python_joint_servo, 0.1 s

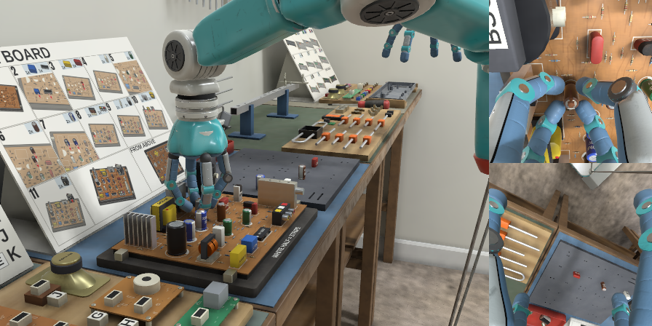R joints 107 17 -54 102 105 -105 21, 286 49 210, 0 0 -100, 0 100 0, 126, tips 0 -73 123, 72 0 123, 0 72 123, -72 0 123. L joints 74 103 -89 96 -76 69 -112, 384 577 23, 0 0 -100, -47 -88 0, 19, tips 0 16 123, 16 0 123, 0 -16 123, -16 0 123. Torso joints 334. Base. Camera -154 1114 296, 62 -74 -27, -77 -64 0
right.servo_j([1.862, 0.294, -0.949, 1.773, 1.841, -1.831, 0.362])
right.gripper.move(0.126)
right.move_thumb(0.000, -0.073, 0.123)
right.move_index(0.072, 0.000, 0.123)
right.move_middle(0.000, 0.072, 0.123)
right.move_ring(-0.072, 0.000, 0.123)
left.servo_j([1.294, 1.799, -1.552, 1.683, -1.321, 1.202, -1.957])
left.gripper.move(0.019)
left.move_thumb(0.000, 0.016, 0.123)
left.move_index(0.016, 0.000, 0.123)
left.move_middle(0.000, -0.016, 0.123)
left.move_ring(-0.016, 0.000, 0.123)
torso.move(0.334)
base.move(0.000, 0.000, 0.000)

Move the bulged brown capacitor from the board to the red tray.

left.gripper.move(0.009)
left.move_thumb(0.000, 0.011, 0.123)
left.move_index(0.011, 0.000, 0.123)
left.move_middle(0.000, -0.012, 0.123)
left.move_ring(-0.012, 0.000, 0.123)
